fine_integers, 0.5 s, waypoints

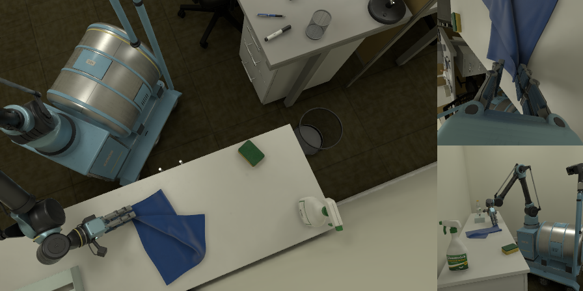R 418 502 52, -59 39 -71, 60 -38 -71, 33. Camera 276 811 1099, -22 -9 -97, -40 92 0
41779,50218,5239,-21091,-11558,4696,3255

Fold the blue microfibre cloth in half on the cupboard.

40740,53628,9143,-20840,-14962,3874,3551
